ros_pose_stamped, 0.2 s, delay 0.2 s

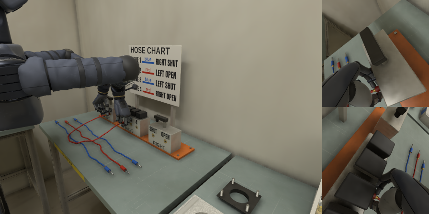R 486 46 67, -5 42 -91, 6 -90 -42, 15, tips 15 33 124, 25 63 125, 7 63 125, -10 41 62, -21 40 56. L 454 222 67, 8 -33 -94, 26 -90 34, 15, tips 15 -32 124, 24 -62 125, 7 -62 125, -10 -40 62, -21 -39 57. Base. Camera 126 -841 465, 54 78 -31, 82 -57 1
right_pose: {position: {x: 0.4862, y: 0.0459, z: 0.0674}, orientation: {x: -0.976, y: -0.032, z: 0.017, w: 0.216}}
right_gripper: {position: 0.0149}
right_thumb: {thumb_x: 0.0149, thumb_y: 0.0327, thumb_z: 0.1237}
right_index: {index_x: 0.0246, index_y: 0.0626, index_z: 0.1254}
right_middle: {middle_x: 0.0068, middle_y: 0.0626, middle_z: 0.1247}
right_ring: {ring_x: -0.0099, ring_y: 0.0413, ring_z: 0.0617}
right_little: {little_x: -0.0215, little_y: 0.0402, little_z: 0.0556}
left_pose: {position: {x: 0.4543, y: 0.2220, z: 0.0670}, orientation: {x: 0.976, y: 0.138, z: 0.019, w: 0.170}}
left_gripper: {position: 0.0149}
left_thumb: {thumb_x: 0.0147, thumb_y: -0.0324, thumb_z: 0.1239}
left_index: {index_x: 0.0235, index_y: -0.0624, index_z: 0.1252}
left_middle: {middle_x: 0.0066, middle_y: -0.0621, middle_z: 0.1248}
left_ring: {ring_x: -0.0099, ring_y: -0.0404, ring_z: 0.0623}
left_little: {little_x: -0.0214, little_y: -0.0390, little_z: 0.0566}
base: {forward: 0.0000, left: 0.0000, turn_left: 0.000}

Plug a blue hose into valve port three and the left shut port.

right_pose: {position: {x: 0.4846, y: 0.0361, z: 0.0872}, orientation: {x: -0.976, y: -0.033, z: 0.013, w: 0.214}}
right_gripper: {position: 0.0226}
right_thumb: {thumb_x: 0.0151, thumb_y: 0.0281, thumb_z: 0.1240}
right_index: {index_x: 0.0235, index_y: 0.0659, index_z: 0.1254}
right_middle: {middle_x: 0.0061, middle_y: 0.0656, middle_z: 0.1254}
right_ring: {ring_x: -0.0099, ring_y: 0.0413, ring_z: 0.0637}
right_little: {little_x: -0.0217, little_y: 0.0402, little_z: 0.0587}
left_pose: {position: {x: 0.4487, y: 0.2289, z: 0.0870}, orientation: {x: 0.976, y: 0.137, z: 0.021, w: 0.167}}
left_gripper: {position: 0.0227}
left_thumb: {thumb_x: 0.0149, thumb_y: -0.0281, thumb_z: 0.1242}
left_index: {index_x: 0.0235, index_y: -0.0664, index_z: 0.1252}
left_middle: {middle_x: 0.0066, middle_y: -0.0661, middle_z: 0.1248}
left_ring: {ring_x: -0.0099, ring_y: -0.0404, ring_z: 0.0663}
left_little: {little_x: -0.0214, little_y: -0.0388, little_z: 0.0600}
base: {forward: 0.0002, left: 0.0000, turn_left: 0.000}
